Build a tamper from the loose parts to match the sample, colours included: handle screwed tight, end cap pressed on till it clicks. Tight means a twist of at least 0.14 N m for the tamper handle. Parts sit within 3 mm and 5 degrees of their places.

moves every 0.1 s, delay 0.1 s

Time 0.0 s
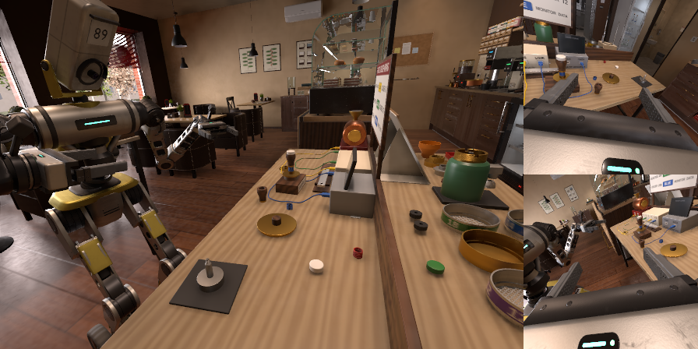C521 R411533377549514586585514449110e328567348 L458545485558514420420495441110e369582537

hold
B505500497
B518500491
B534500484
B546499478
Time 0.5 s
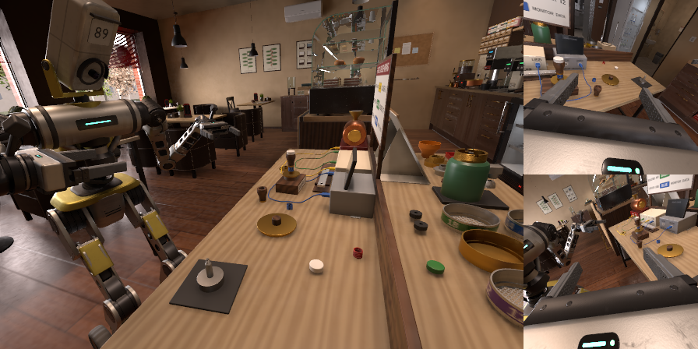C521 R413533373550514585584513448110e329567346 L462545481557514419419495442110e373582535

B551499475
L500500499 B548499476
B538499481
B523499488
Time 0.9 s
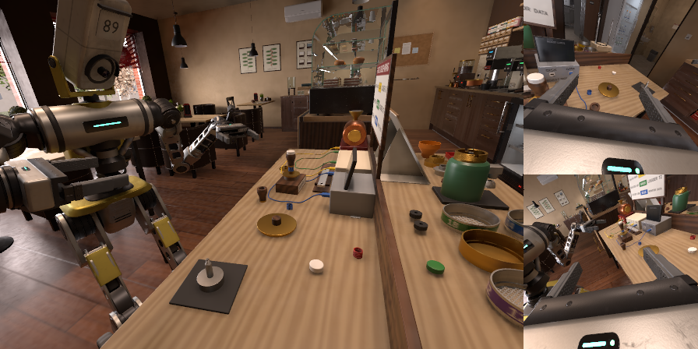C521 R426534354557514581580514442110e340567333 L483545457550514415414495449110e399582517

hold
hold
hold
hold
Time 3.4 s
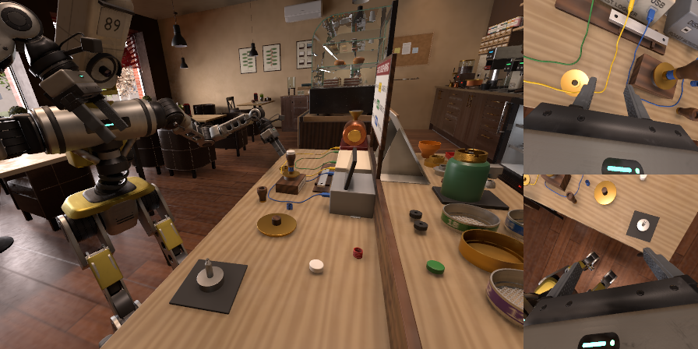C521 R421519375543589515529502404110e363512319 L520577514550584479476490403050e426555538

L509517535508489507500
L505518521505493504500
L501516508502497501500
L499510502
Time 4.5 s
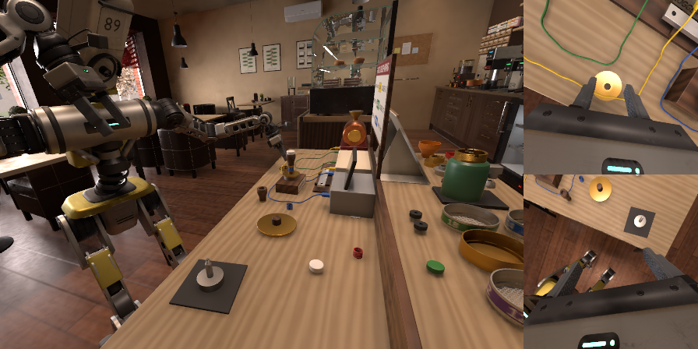C521 R421517376541591511526500403110e364507320 L525587528544590497493500400050e430552539

L501516502
L501520502
L500520501
L500516500
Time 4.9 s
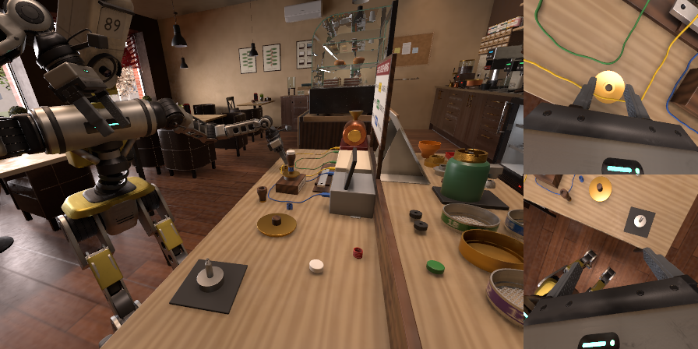C521 R421517376541591511526500403110e364507320 L525594529544590497493500400050e429554538

L500512500
L500507500
hold
hold
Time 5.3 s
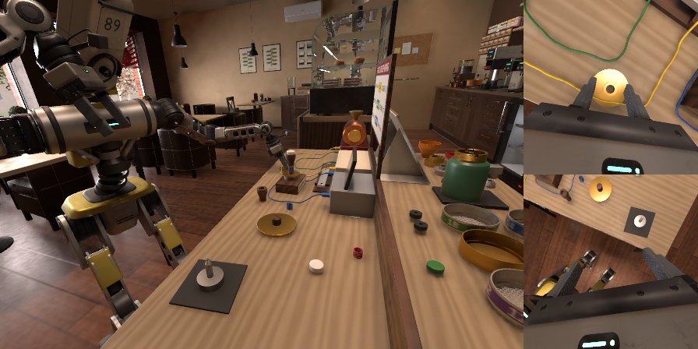C521 R421517376541591511526500403110e364507320 L525598529544590497493500400050e429554538

hold
L499500500500500500460
L499500500500500500460
L500500500500500500464
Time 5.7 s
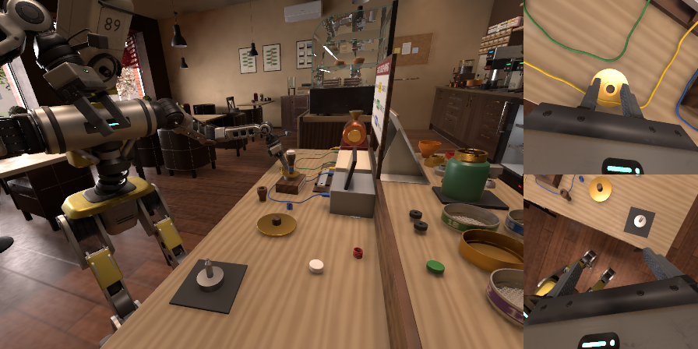C521 R421517376541591511526500403110e364507320 L525598529544590497493500400023e429555538

hold
hold
Le502510494
Le503518488
Le503519487
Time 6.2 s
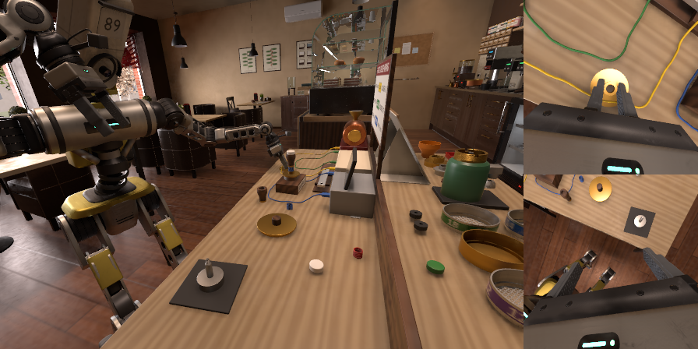C521 R421517376541591511526500403110e364507320 L525598529544590497493500400023e429559535

Le504518487
L501499499e505515488
L505498497e508506493
L509497495e510499497
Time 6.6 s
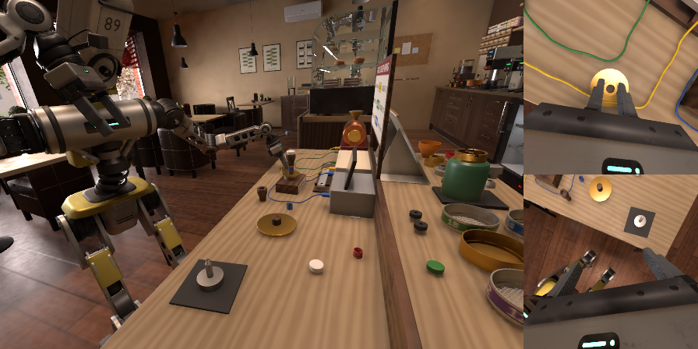C521 R421517376541591511526500403110e364507320 L525598528544590497493500400023e430564531

L510496493
L510495493
L508491494
L505485495
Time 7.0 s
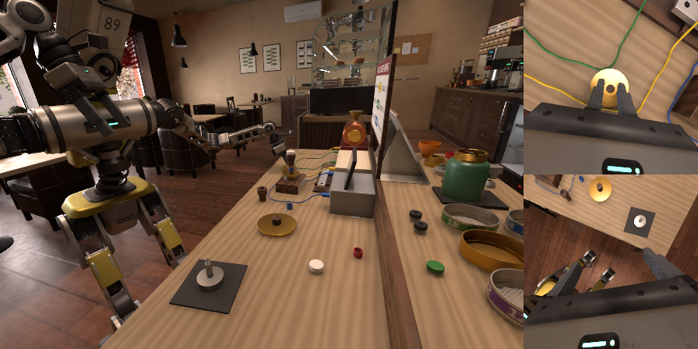C521 R421517376541591511526500403110e364507320 L530596525544590497493500400023e435562530

L500479494
L494475488
L485476477
L479480466
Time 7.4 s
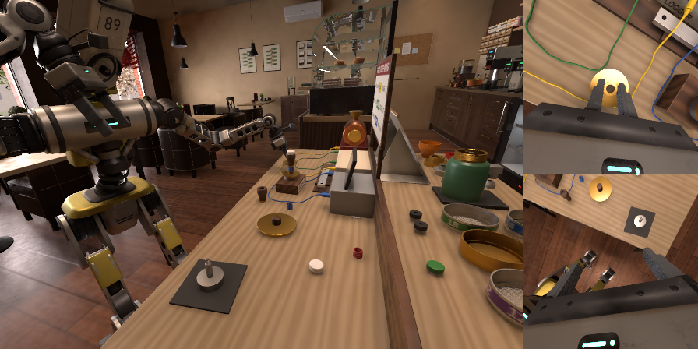C521 R421517376541591511526500403110e364507320 L527586519544590497493500400023e435561531

L476484459
L475488455500500501500
L475491454
L476492453
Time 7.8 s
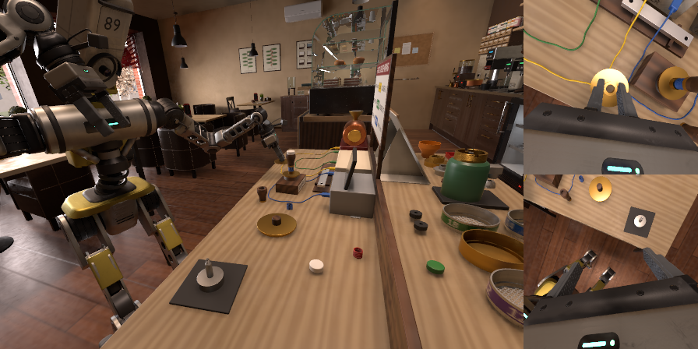C521 R421517376541591511526500403110e364507320 L515580501544590498493501400023e433563531

L477493452
L478493451e513492501
L479494451e519485504
L479495451e526474506
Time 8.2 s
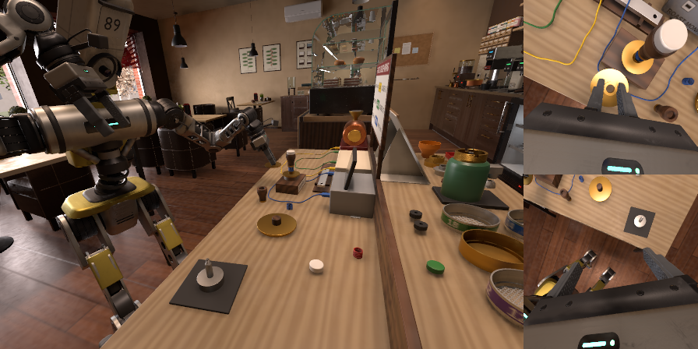C521 R421517376541591511526500403110e364507320 L505577480544590498493501400023e439560531

L480495450499503501500e532469502
L481496451500505501500e536472494
L483497456500506501500e534479489
L486497460499507501500e531480487
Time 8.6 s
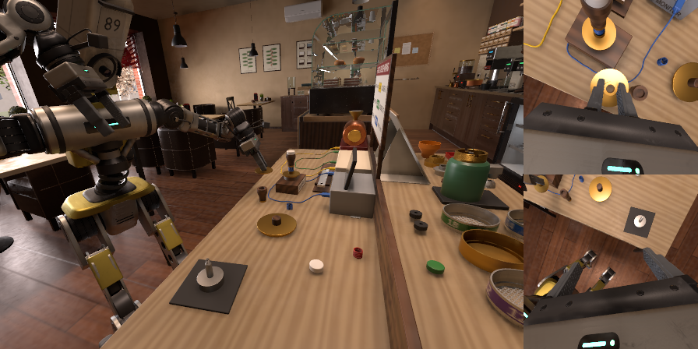C521 R421517376541591511526500403110e364507320 L495575460543590496487501401023e453548529

L487497463499508502500e530479485
L488497466500508502500e526493480
L489498468500508501500
L489498463500509501500e520522465
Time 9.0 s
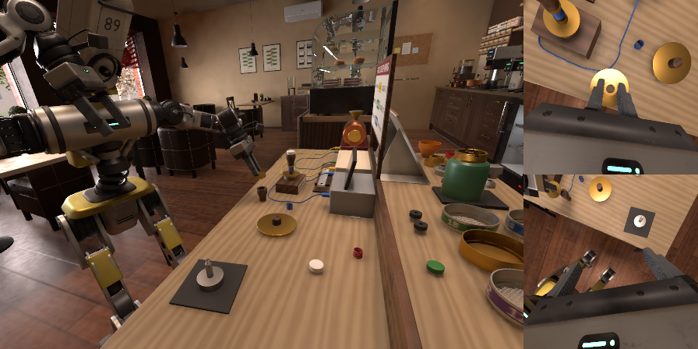C521 R421517376541591511526500403110e364507320 L489574445540591491476501403023e464546519

L486498455500512502500e523517458
L485497449500514501500e525508454
L485497447500515501500e525499455
L485497447499515501500e522493456
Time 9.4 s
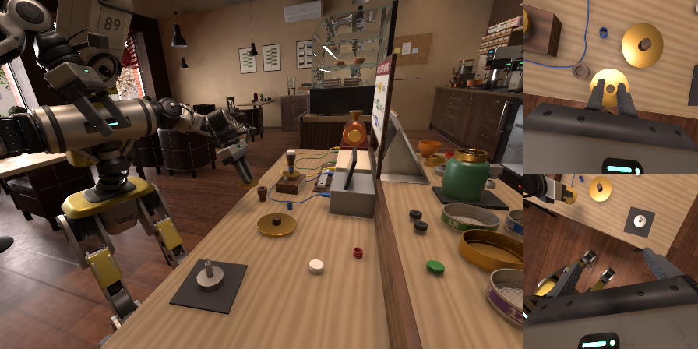C521 R421518376541591511526500403110e364507320 L482574424536592484457501410023e474551499

L486498447499515501500e519489458
L487498447499515501500e515490458
L487498447499515501500e509497456
L488499447498516500500
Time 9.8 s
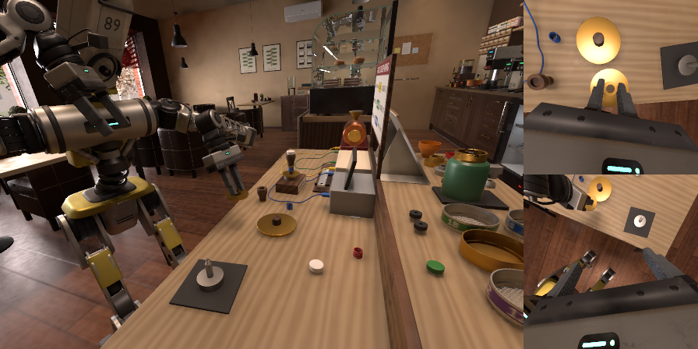C521 R421517376541591511526500403110e364506320 L476573404531592477440500420023e479547484

L489499447498515499500
L490499446498514499500
L491500446498514499500
L492501447498514499500
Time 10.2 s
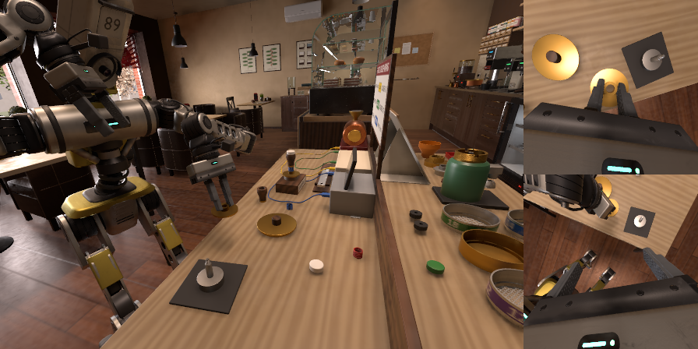C521 R421517376541591511526500403110e364506320 L470573381526592469424500435023e478548464

L493501446498513499500
L494503447498511499500
L495506451498509499500
L497507461498507500500
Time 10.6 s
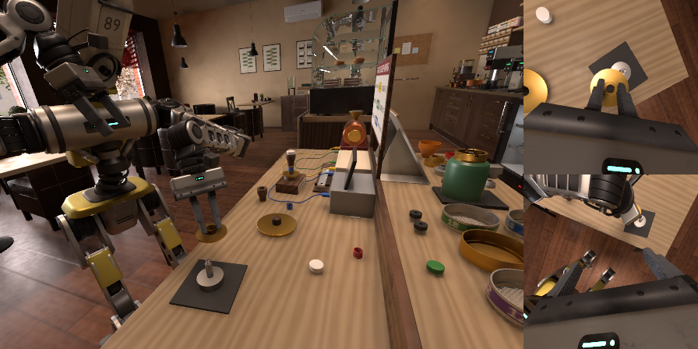C521 R421517376541591511526500403110e364506320 L466574356521591463412501452023e472545443

L499509475498505500500
L500510487
L501511495
L501508499
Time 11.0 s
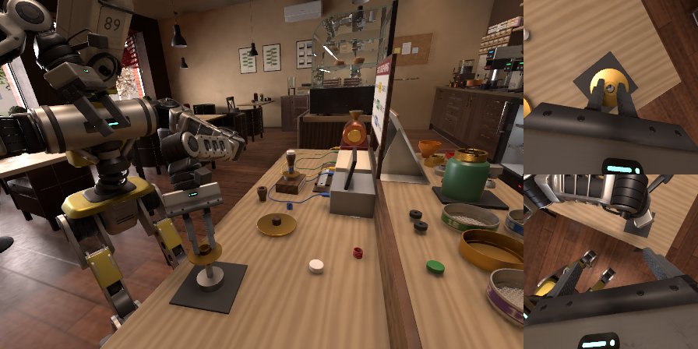C521 R421517376541591511526500403110e364506320 L465578348519590461410500456023e470546438

hold
hold
hold
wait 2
L500506500
